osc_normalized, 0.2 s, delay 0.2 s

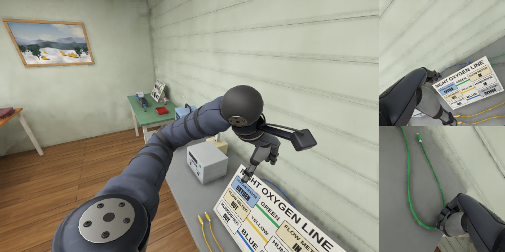R 542 -338 17, 3 -15 -99, 98 20 0, 0, tips 15 39 124, 16 56 125, 7 44 74, -10 41 66, -22 39 59. L 430 218 504, 0 0 -100, -100 0 0, 96, tips 15 12 123, 21 -106 124, 4 -106 125, -13 -107 122, -28 -104 102. Base. Head 55 28. Camera 102 75 796, 51 72 -47, 82 -57 0

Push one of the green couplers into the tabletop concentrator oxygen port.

[-0.044, 0.009, -0.003, 0.023, -0.003, -0.048, 0.98, 0.000, 0.000, 0.000, 0.000, 0.000, 0.000, 0.000, 0.000, 0.000, 0.000, 0.000, 0.000, 0.000, 0.000, 0.000, 0.000, 0.000, 0.000, 0.000, 0.000, 0.000, -1.00, 0.000, 0.000, 0.000, 0.000, 0.000, 0.000, 0.000, 0.000, 0.000, 0.000, 0.000, 0.000, 0.000, 0.000, 0.000, 0.000, 0.000, 0.000, 0.000, 0.000]
